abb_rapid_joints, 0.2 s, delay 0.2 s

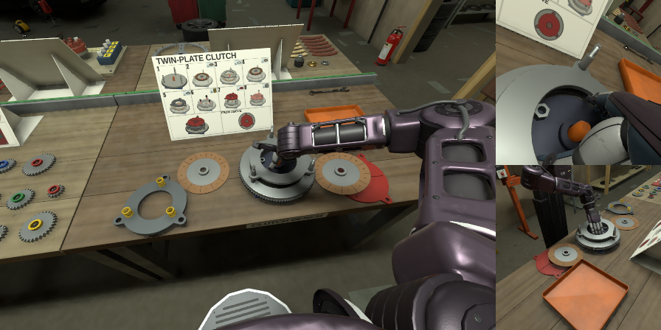R joints 89 52 -114 113 47 -69 109, 492 -202 919, -7 15 -99, 85 -52 -14, 81, tips 34 7 105, 21 111 92, 1 113 99, -13 107 96, -32 103 71. Torso joints 717. Base. Head -13 52. Camera 125 -20 1431, 60 -14 -79, -23 -97 0
MoveAbsJ [88.8,51.8,-113.8,112.8,47.1,-68.8,109.0], vmax, fine, tool0;
g_MoveTo 80.6;
Set_thumb [34.1,7.5,104.7];
Set_index [21.0,110.7,91.7];
Set_middle [0.5,112.7,99.0];
Set_ring [-13.1,107.4,95.7];
Set_little [-32.1,103.1,71.2];
Set_torso [717.0];
Set_base [0.0,0.0,0.0];
Set_head [-13.2,52.0];

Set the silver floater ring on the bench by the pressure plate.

MoveAbsJ [89.4,51.7,-113.9,114.4,44.7,-71.3,109.9], vmax, fine, tool0;
Set_thumb [38.3,-23.7,93.9];
Set_index [22.5,116.3,86.1];
Set_middle [3.1,128.7,85.2];
Set_ring [-19.7,120.0,84.0];
Set_little [-32.0,103.2,71.2];
